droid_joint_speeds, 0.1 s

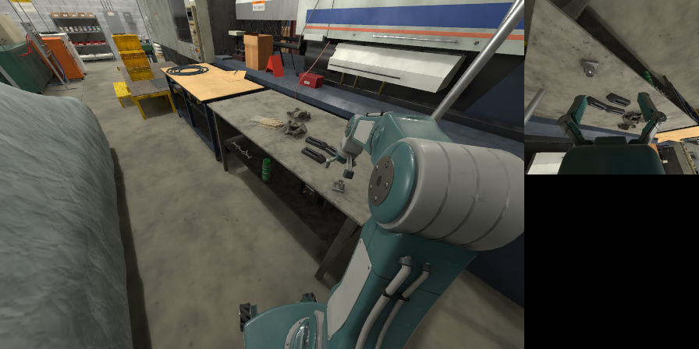R joints 26 12 100 4 51 -10, 490 -213 203, 28 -7 -96, 30 95 2, 70. Base. Head -8 42. Camera 24 143 630, 74 -10 -67, -14 -99 0

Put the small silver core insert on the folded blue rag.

[0.17, 0.51, -0.26, -0.19, -0.23, 0.33, 0.00, 0.000, 0.000, 0.00, 0.00, 0.00]
